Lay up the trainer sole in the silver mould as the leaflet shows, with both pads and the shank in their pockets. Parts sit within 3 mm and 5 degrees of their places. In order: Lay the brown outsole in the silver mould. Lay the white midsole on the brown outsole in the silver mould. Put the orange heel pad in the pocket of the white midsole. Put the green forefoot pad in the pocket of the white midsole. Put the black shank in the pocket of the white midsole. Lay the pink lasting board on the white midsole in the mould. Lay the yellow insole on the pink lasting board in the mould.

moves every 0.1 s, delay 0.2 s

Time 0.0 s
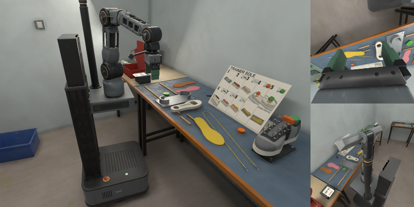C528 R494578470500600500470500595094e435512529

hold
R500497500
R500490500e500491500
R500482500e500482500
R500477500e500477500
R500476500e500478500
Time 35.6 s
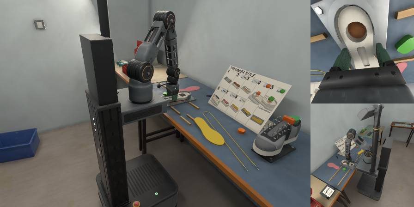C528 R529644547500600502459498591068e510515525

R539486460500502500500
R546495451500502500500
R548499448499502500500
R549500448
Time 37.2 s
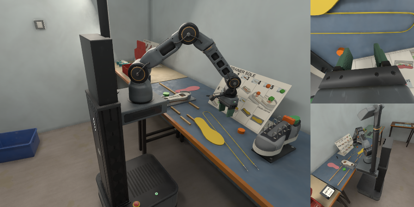C528 R602634471499600501468499595057e539529480

R522524478500501500500
R512524490
R505519497
R502510501499500499500
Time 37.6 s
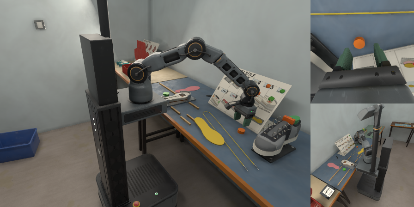C528 R617640455499600501469499595057e547545472

hold
R500500501
hold
hold
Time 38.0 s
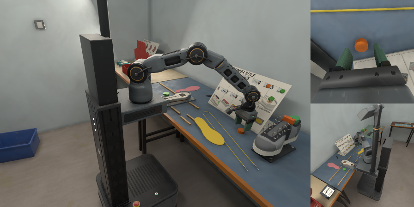C528 R618645455500600500470500595057e549549472

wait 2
R500507499
R500513498500499500500
R500514498
R500510500500500500460
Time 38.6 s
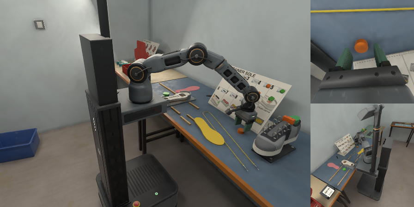C528 R618647455500600500469500595057e549550472

R500505500500500500460
R500502500500500500460
R500501500500500500460
R499501500500500500460
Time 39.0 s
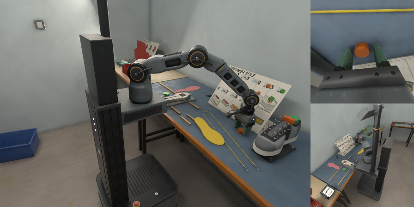C528 R618650454500600500469500595051e550553471

R500500500500500500463
hold
R500500500
hold
hold
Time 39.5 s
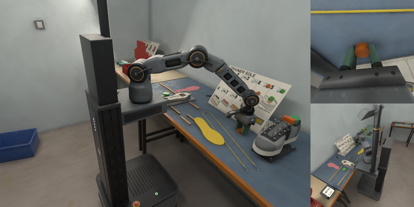C528 R618650454500600500469500595035e550553471

R500493500
R499484500
R497473502500501500500
R493467506500503500500
R482470517499508500500
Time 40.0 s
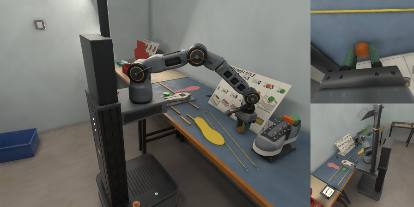C528 R618646454500600500469500595035e549551472

R469478529498513500500
R457488538497517500500
R451496542497519500500
R447500544497521500500
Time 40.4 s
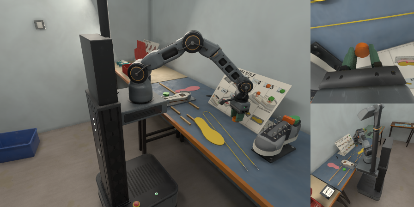C528 R608635463501600498483502598035e543536476

R447501545497521501500
R448501547498521501500
R449501547498521501500
R448499546497521502500
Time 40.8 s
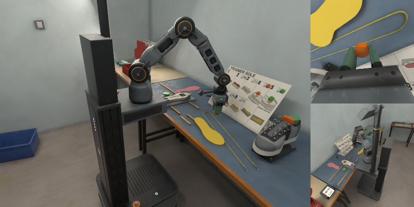C528 R586634482500600493513507599035e533521486

R447498545497521502500
R447497544498521502500
R447497543498521502500
R447498545498521502500
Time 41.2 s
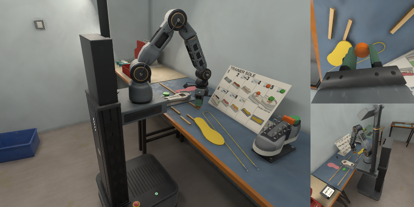C528 R564634501496599489542512590035e523513497

R447499548498522503500
R447499548498522503500
R447499546499521503500
R450500542499519503500
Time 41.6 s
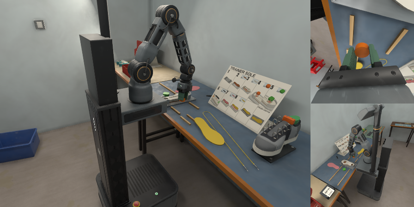C528 R541633520490599488568516572035e513509506

R456501537499517503500
R467503530500513503500
R477506523500509502500
R488510514500506501500
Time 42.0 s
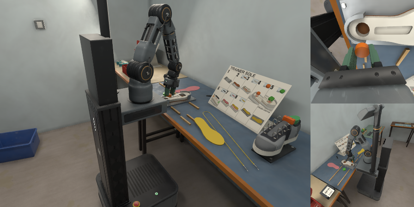C528 R521633536484598489583520551035e504508515

R496513507
R500512503
R501509502
hold
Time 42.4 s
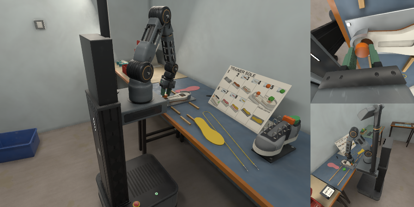C528 R516638541482598490587521545035e504510521

R501501500
hold
R500500500
hold
hold
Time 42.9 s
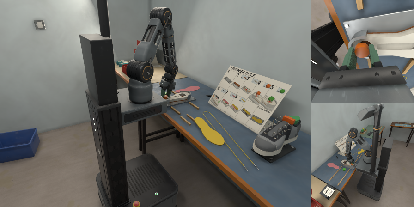C528 R517639542482598490587521545035e506512523

hold
R501501500
R503502500
R503504500
R502504500
R502504501
R503502502
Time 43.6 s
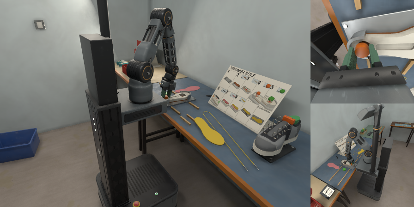C528 R517640542482598490587521546035e507512523

R503502502502500498500
R502502501503500495500
R500503500505500491500
R500504499506500489500
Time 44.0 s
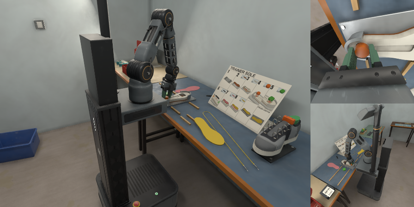C528 R518641542483598491587520546035e508513524

R500504499506500490500
R499505500504500494500
R499505500502500497500
hold
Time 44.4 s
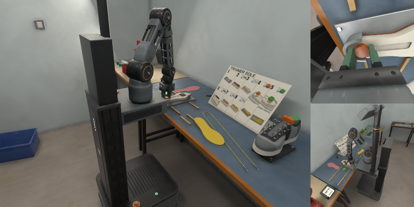C528 R518643542497600499588504547035e505512524

hold
R500501500
hold
R500501500500500500515
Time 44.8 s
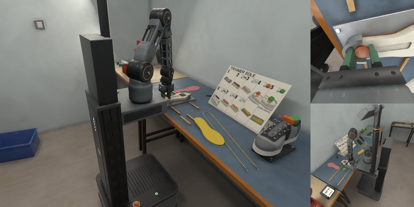C528 R518644542499600501588500547035e505512525

R500501500500500500504
R500499500
R500493499
R500485500500499500529
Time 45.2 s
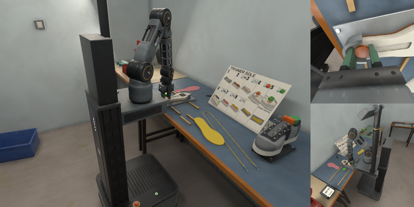C528 R518644542500600501588500547035e505512525

R500480506500495500500
R501480514500490500500
R503486527499481500500
R504493538499473500500
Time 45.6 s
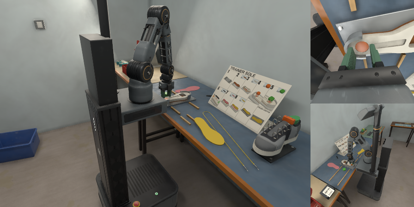C528 R518639543500600501587500549039e501509520

R504499548500466500500
R503502552500464500500
R504505549500467500500
R504509541500472500500
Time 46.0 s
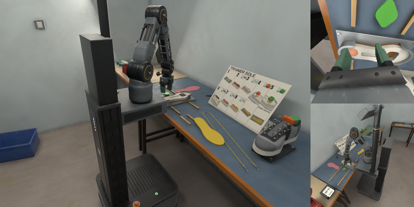C528 R519635558500600500563500578064e499510524

R503517528501480500500
R502522517501488500500
R501521508
R500515502
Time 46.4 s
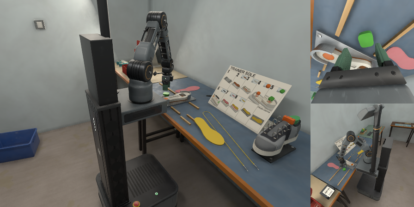C528 R521639575500600499526501597064e500517535

R500508499500500500500
hold
R500500500
hold
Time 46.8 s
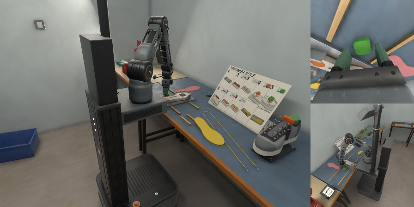C528 R521646577500600500522500598064e502522540

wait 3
R501505500
R501510500
R500510500
R500506500501501500460
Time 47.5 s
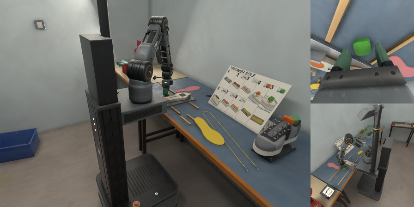C528 R521647577500600500522500598064e503523541

R500503500501501500460
R500502500500500500460
hold
hold
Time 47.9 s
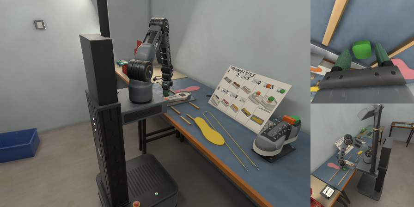C528 R521650577500600500522500597064e504525542

R500500500500500500460
R500500500500500500460
R500500500500500500490
R500500500500500500490
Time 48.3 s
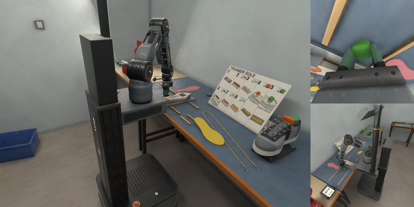C528 R521650578500600500522500598043e504525542

R500500500500500500490
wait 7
R500492500
R501482500
R503471499500502500500
R507466496501506501500
R517469490502515501500
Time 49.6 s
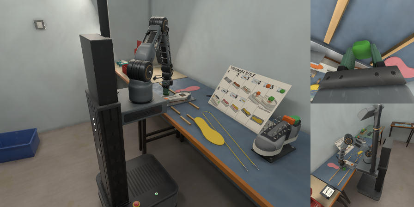C528 R521646578500600500522500598043e503522540

R528477484504524501500
R537487478505531502500
R542494475506535501500
R540497475506534500500
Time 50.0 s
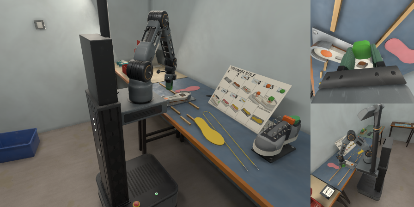C528 R528634574499600504542497591043e503515530

R535498478505530500500
R528501484504524499500
R521505489502517499500
R511510494501509499500
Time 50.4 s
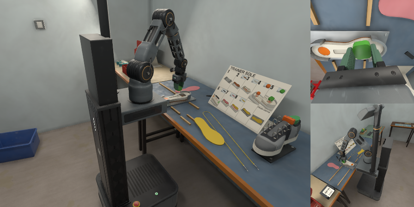C528 R544632564501599512579492560043e510513522

R504514498501504499500
R501513499
R500509500
R500504500
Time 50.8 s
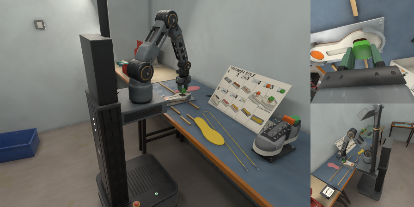C528 R550636561505599514588489546043e514515522

hold
hold
hold
R500500500
hold
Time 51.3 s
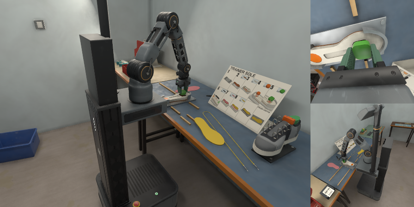C528 R550638561505599515588489545043e515517523

hold
R500501500
R500504499
R501505499
R500505499
R500503499
R499503497
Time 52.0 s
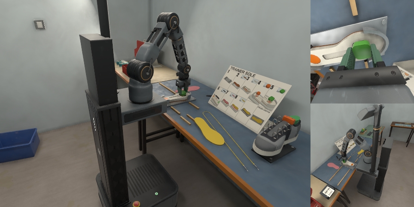C528 R550640560505599514588489545043e516517524

R499502496499500501500
R498503497497500502500
R499504499494500502500
R499505500492500503500
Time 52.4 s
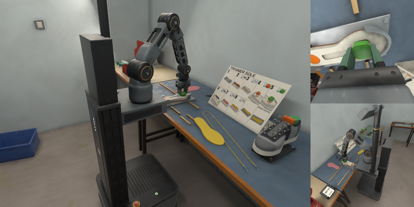C528 R550641559504599514589490545043e516518524

R500504501491501503500
R500504501493501502500
R500505501
R500505501499500501500
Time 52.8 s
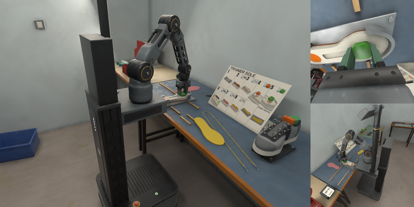C528 R550643559500600502589499545043e517520527

hold
hold
R500501500500499500514
R500501500500499500507
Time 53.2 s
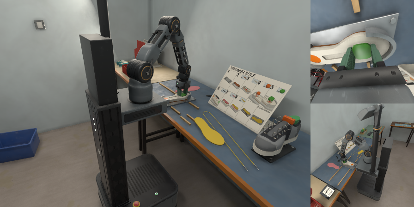C528 R550644560499600500589501545043e518522529

hold
hold
hold
hold
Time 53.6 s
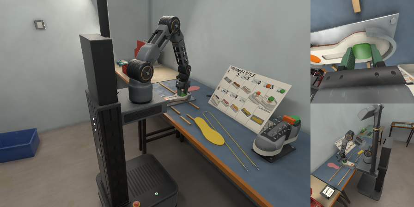C528 R550644559500600500589500546048e518522529

R501499500
R501492500
R503484500500499500488
R509480502500496500500
R520480505500490500500
